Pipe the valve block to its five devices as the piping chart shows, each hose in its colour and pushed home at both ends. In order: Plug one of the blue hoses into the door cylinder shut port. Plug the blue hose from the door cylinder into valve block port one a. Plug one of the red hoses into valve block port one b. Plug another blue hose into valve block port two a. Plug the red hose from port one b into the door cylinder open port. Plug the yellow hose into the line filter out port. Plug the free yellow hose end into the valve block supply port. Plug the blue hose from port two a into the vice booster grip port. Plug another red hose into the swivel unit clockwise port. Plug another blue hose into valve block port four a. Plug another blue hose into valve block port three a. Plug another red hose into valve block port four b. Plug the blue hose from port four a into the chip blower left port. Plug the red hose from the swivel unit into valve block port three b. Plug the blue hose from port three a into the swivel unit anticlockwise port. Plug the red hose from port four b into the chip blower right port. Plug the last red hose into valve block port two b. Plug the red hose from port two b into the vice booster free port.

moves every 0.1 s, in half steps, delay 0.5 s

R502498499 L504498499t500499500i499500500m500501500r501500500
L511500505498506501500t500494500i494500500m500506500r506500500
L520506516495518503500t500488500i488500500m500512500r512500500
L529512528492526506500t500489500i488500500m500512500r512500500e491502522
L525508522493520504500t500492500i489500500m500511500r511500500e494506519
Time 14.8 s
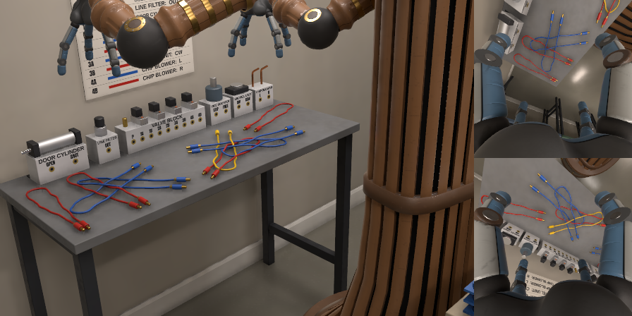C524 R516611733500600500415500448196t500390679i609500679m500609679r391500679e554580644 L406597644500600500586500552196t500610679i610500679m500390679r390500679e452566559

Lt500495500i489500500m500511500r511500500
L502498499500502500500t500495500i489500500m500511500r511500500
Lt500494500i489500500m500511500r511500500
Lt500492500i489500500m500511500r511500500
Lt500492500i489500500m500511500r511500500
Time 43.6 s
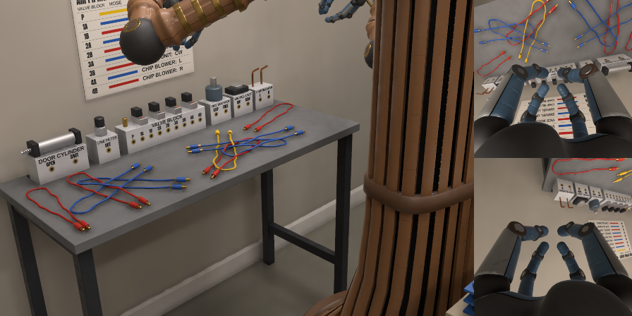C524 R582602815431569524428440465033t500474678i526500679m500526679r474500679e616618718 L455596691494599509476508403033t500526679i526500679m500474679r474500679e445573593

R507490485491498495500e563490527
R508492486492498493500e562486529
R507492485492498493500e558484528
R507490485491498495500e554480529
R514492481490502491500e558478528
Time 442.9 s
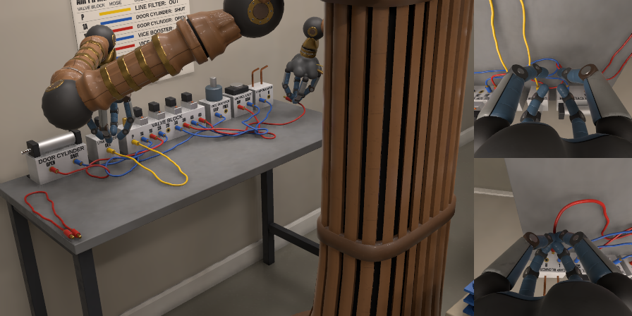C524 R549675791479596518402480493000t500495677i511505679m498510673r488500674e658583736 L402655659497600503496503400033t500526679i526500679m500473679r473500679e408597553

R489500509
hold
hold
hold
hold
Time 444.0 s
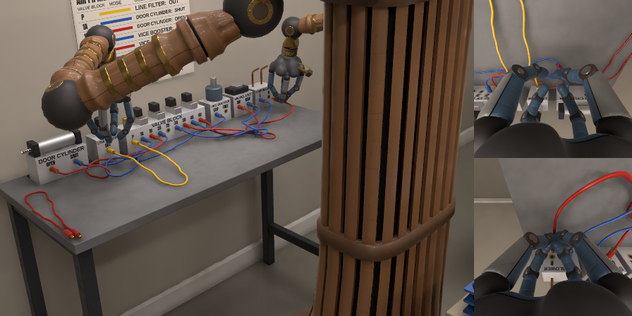C524 R539679804487598513401487503000t500495677i511505679m498510673r488500674e637584746 L402655659497600503496503400033t500526679i526500679m500473679r473500679e408597552

R523504471497516497500e512500495
R527506464497520497500e514500494
R527508464495522496500
R527510464493522496500
R524514468493522496500
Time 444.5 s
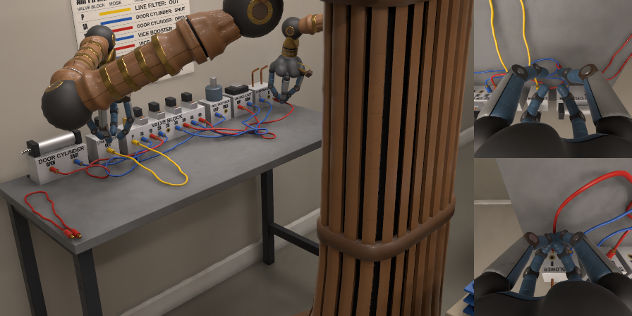C524 R539679802488598513401487506000t500495677i511505679m498510673r488500674e638584746 L402655659497600503496503400033t500526679i526500679m500473679r473500679e408597552

R518518474491522495500
R512518481491518495500
R508512486493512496500
R505506491497506497500
hold
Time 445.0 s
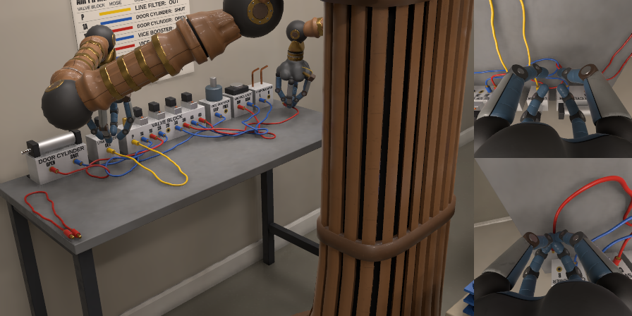C524 R547681793493599511404491525000t500495677i511505679m498510673r488500674e643585743 L402655659497600503496503400033t500526679i526500679m500473679r473500679e408597552

hold
hold
R501504498494500498500
R499508498492500498500
R499506498494500498500
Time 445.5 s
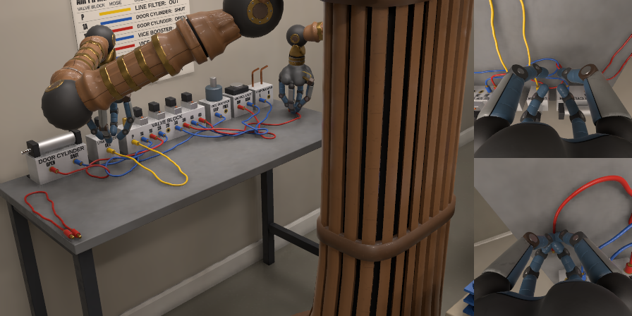C524 R549686790498600506407496538000t500495677i511505679m498510673r488500674e643588742 L402655659497600503496503400033t500526679i526500679m500473679r473500679e408597552

Rt500522484i462495471m502478484r525500482
Rt500523483i461495470m502477483r526500481
Rt500524482i459495467m502475481r528500479
Ri460496468r528500480
R501508498498500499500t500514489i471496478m502484489r519500487
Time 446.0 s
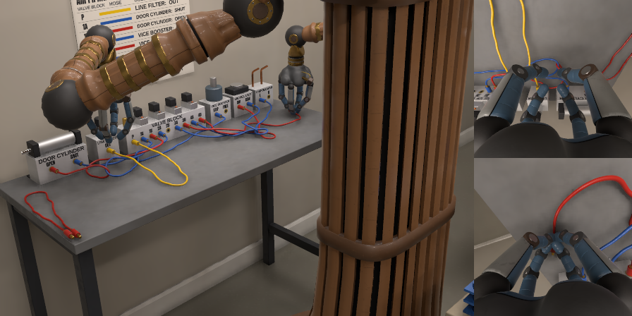C524 R549687789499600502407498538000t500495677i511505679m498509673r488500674e641589743 L402655659497600503496503400033t500526679i526500679m500473679r473500679e408597552

R502512499496500499500t500491500i495496493m501502500r501500499
R502512499t500479503i513496499m501515506r487500504
Rt500483502i516497500m501518507r487501505
Rt500485501i517498502m501523510
Rt500492500i507499501m499524511
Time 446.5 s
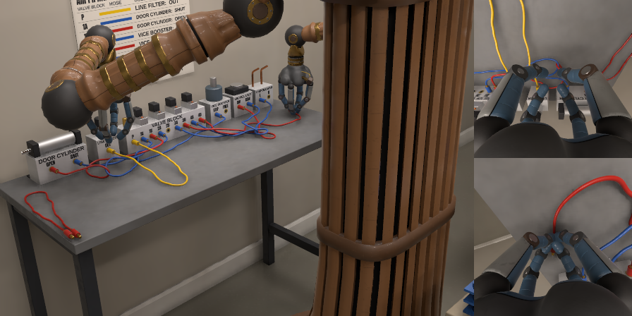C524 R549687789499600502407498538000t500495677i511505679m499509673r488500674e641589743 L402655658497600503496503400033t500526679i526500679m500473679r473500679e408597552

Rt500498500m499526511
Ri498500500m498525510r499500500
Rt500502500m498524510
R501508498m498523509
Rm498523509
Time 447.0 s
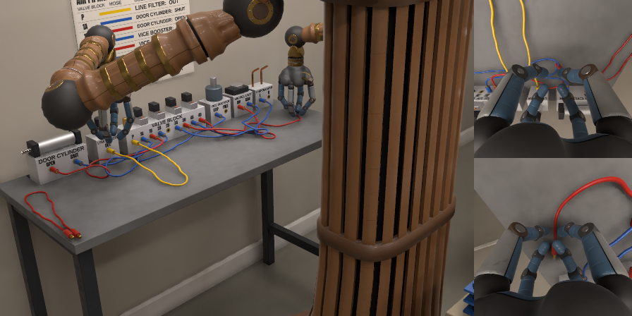C524 R550687789499600500407499538019t500474679i527500678m501512671r475500679e640589743 L402655658497600503496503400033t500526679i526500679m500473679r473500679e408597553

Rm498523509
R499508498506500502500m498523509
R499506496515500505500m498524510e517502493
R502506494524502509500
R500502494530500511500m498523508
